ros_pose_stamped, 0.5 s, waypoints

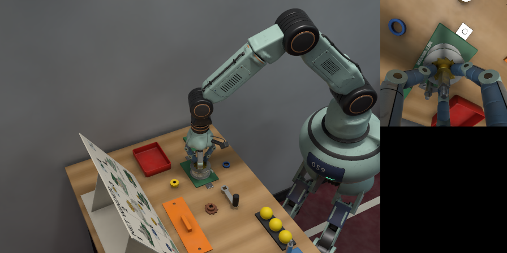R 386 -314 61, 0 0 -100, 94 -33 0, 23, tips 0 -20 146, 19 10 146, -15 8 145. Base. Camera 1207 342 1118, -58 -49 -65, -65 76 0
pose: {position: {x: 0.3856, y: -0.3135, z: 0.0612}, orientation: {x: -0.816, y: -0.578, z: -0.001, w: 0.002}}
gripper: {position: 0.0227}
thumb: {thumb_x: 0.0000, thumb_y: -0.0202, thumb_z: 0.1461}
index: {index_x: 0.0185, index_y: 0.0101, index_z: 0.1460}
middle: {middle_x: -0.0148, middle_y: 0.0080, middle_z: 0.1453}
base: {forward: 0.0000, left: 0.0000, turn_left: 0.000}

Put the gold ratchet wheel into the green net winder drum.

pose: {position: {x: 0.3856, y: -0.3135, z: 0.0862}, orientation: {x: -0.816, y: -0.578, z: -0.003, w: 0.005}}
gripper: {position: 0.0274}
thumb: {thumb_x: 0.0000, thumb_y: -0.0224, thumb_z: 0.1460}
index: {index_x: 0.0212, index_y: 0.0104, index_z: 0.1464}
middle: {middle_x: -0.0172, middle_y: 0.0092, middle_z: 0.1451}
base: {forward: -0.0003, left: 0.0002, turn_left: 0.000}
